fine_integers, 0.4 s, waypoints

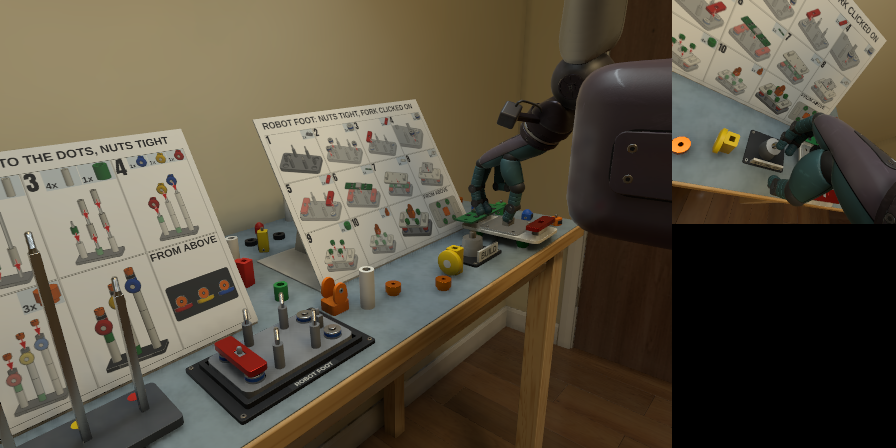R 407 -279 99, 2 0 -100, 97 -25 2, 35, tips 15 22 124, 23 72 125, 6 72 125, -10 40 66, -21 39 59. Base. Camera 54 396 329, 71 -63 -31, -68 -73 -6
40715,-27916,9857,24735,19144,293,3503,1520,2221,12410,2347,7227,12527,589,7222,12504,-1007,4015,6586,-2118,3880,5927,0,0,0

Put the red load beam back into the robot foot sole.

39475,-40761,8137,22664,21453,393,3539,1519,2101,12402,2347,7194,12511,687,7182,12517,-1014,4038,6625,-2119,3885,5992,8,-8,-1
